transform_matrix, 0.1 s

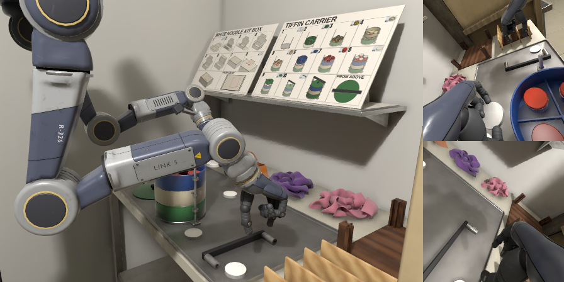R 426 -280 902, 0 0 -100, 100 0 0, 29, tips 15 17 124, 15 77 126, 6 44 74, -10 40 66, -21 39 59. L 512 31 935, -13 -5 -99, -35 94 0, 26, tips 17 -19 106, 17 -76 107, 7 -45 65, -10 -41 58, -22 -41 52. Base. Camera -9 -741 1240, 54 81 -23, 83 -55 0
right matrix: 0.003 1.000 0.001 0.426 1.000 -0.003 0.001 -0.280 0.001 0.001 -1.000 0.902; gripper: 0.029; thumb: 0.015 0.017 0.124; index: 0.015 0.077 0.126; middle: 0.006 0.044 0.074; ring: -0.010 0.040 0.066; little: -0.021 0.039 0.059
left matrix: -0.928 -0.350 -0.130 0.512 -0.347 0.937 -0.046 0.031 0.138 0.002 -0.990 0.935; gripper: 0.026; thumb: 0.017 -0.019 0.106; index: 0.017 -0.076 0.107; middle: 0.007 -0.045 0.065; ring: -0.010 -0.041 0.058; little: -0.022 -0.041 0.052
base: 0.000 0.000 0.000

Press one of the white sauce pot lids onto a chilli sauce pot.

right thumb: 0.015 0.016 0.124
left matrix: -0.921 -0.366 -0.135 0.505 -0.362 0.930 -0.055 0.030 0.146 -0.002 -0.989 0.959; gripper: 0.011; thumb: 0.016 -0.022 0.105; index: 0.016 -0.073 0.106; little: -0.021 -0.040 0.053
